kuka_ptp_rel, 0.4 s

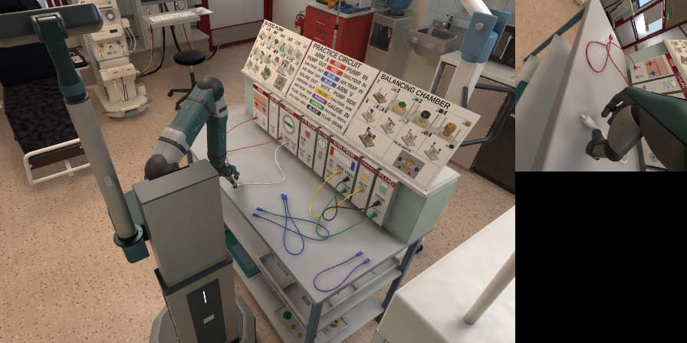R joints 62 53 133 -50 -37, 250 -381 874, -23 -34 -91, 83 -55 0, 16, tips 17 25 106, 17 69 108, 6 43 75. Torso joints 772. Base. Camera -853 194 1978, 65 -41 -64, -53 -85 0

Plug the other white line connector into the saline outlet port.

PTP_REL {A1 -0.28, A2 2.01, A3 -1.16, A4 -0.82, A5 0.20}
GRIP(15.9)
